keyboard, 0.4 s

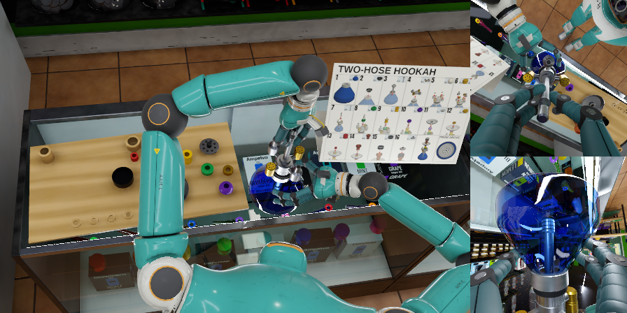R 210 1103 634, -86 42 29, -31 2 -95, 90, tips 0 -52 147, 12 61 148, -12 48 147. L 194 919 634, 0 100 1, -78 0 -62, 0, tips 0 8 144, 12 -12 147, -12 -3 144. Base. Camera 1190, 6 84 54, 100 -7 0

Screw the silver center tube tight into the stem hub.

R> x14 L> a1 f1 w2 e23 z6 thumb 0 7 1 index 0 -8 2 middle 0 -5 0
